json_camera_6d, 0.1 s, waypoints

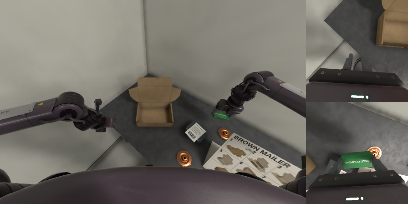R 430 82 647, 0 60 80, 95 23 -18, 84. L -240 124 573, 0 29 96, 100 0 -1, 26. Base. Head 0 53. Camera 712, 0 -60 -80
{"right": {"position": [0.430, 0.082, 0.647], "rotation": [0.297, -0.763, 0.574, 0.955, 0.235, -0.182], "gripper": 0.084}, "left": {"position": [-0.240, 0.124, 0.573], "rotation": [0.004, -0.956, 0.293, 1.000, 0.003, -0.005], "gripper": 0.026}, "base": [0.000, 0.000, 0.000], "head": [0.000, 0.921]}

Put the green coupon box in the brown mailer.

{"right": {"position": [0.345, 0.066, 0.657], "rotation": [0.223, -0.779, 0.586, 0.975, 0.180, -0.132], "gripper": 0.075}, "left": {"position": [-0.240, 0.124, 0.573], "rotation": [0.004, -0.956, 0.292, 1.000, 0.002, -0.006], "gripper": 0.026}, "base": [0.000, 0.000, 0.000], "head": [0.005, 0.921]}
